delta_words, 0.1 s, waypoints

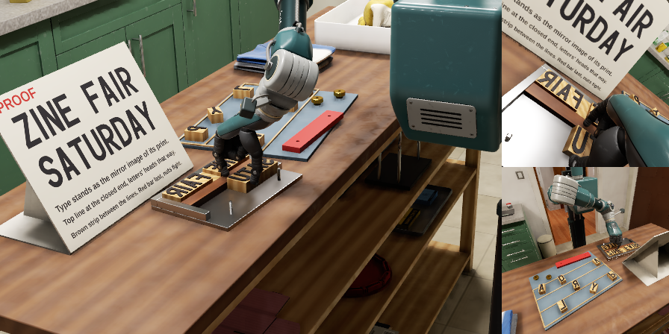R -50 628 1352, 0 100 0, -83 0 56, 30, tips 15 16 125, 15 77 125, 7 44 74, -10 41 65, -21 39 59. Base. Camera 664, -2 41 91, 100 5 0

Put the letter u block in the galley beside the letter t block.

R up 8 cw 1 open 1t500500500i500500500m500500499r500500500l500500500 B500500500
